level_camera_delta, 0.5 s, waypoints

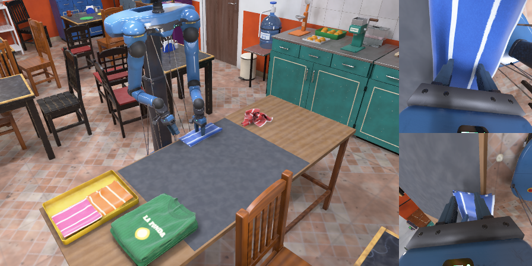R -196 1102 1650, 45 85 -26, -57 50 66, 40. L -37 1166 1745, 0 100 -1, -66 0 75, 54. Base. Camera 1981, -2 56 83, 100 3 0

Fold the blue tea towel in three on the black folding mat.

R501500499 L498502502500500500501 B500500500
